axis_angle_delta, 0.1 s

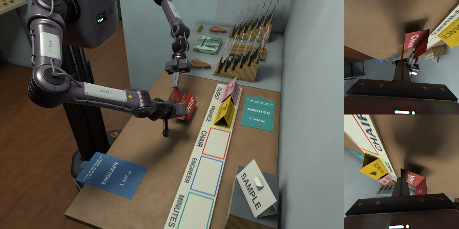R 512 -94 66, 32 73 -60, -88 -1 -48, 1. L 430 21 115, 17 -86 -49, 95 1 32, 0. Base. Camera 727 -888 783, -24 71 -66, 94 33 0

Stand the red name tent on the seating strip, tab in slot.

right position: 0.8 -0.9 -1.1; rotation: 0.01 -1.00 0.00 9.4; gripper: 0.0
left position: 2.6 -0.9 -0.3; rotation: -0.03 1.00 0.00 8.4; gripper: 0.0
base: 0.0 0.0 0.0
